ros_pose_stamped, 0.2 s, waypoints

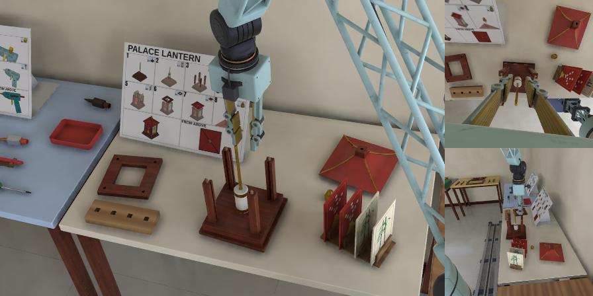R 594 -469 259, 1 -1 -100, -99 14 -1, 38. Base. Camera 166 568 1318, 31 -65 -70, -93 -34 -10
pose: {position: {x: 0.5937, y: -0.4685, z: 0.2589}, orientation: {x: -0.656, y: 0.755, z: -0.006, w: 0.002}}
gripper: {position: 0.0381}
base: {forward: 0.0000, left: 0.0000, turn_left: 0.000}

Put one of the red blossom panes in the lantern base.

pose: {position: {x: 0.5408, y: -0.4618, z: 0.2548}, orientation: {x: -0.640, y: 0.768, z: 0.000, w: 0.000}}
gripper: {position: 0.0251}
base: {forward: 0.0001, left: 0.0000, turn_left: 0.000}
